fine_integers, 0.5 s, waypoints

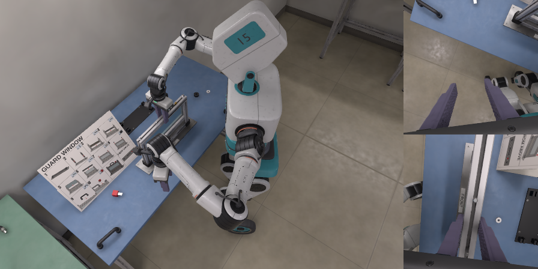R 456 -37 984, 0 0 -100, 86 -51 0, 30. L 359 358 1103, 0 0 -100, 0 -100 0, 56. Base. Camera 175 830 2116, 6 -57 -82, -100 -9 -1
45580,-3697,98369,27254,15535,-10,2951,35930,35773,110294,31414,-72,73,5644,0,0,0

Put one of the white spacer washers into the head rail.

45576,-3696,98370,27254,15527,-7,5651,35926,35771,110300,31416,-72,76,4845,0,4,4
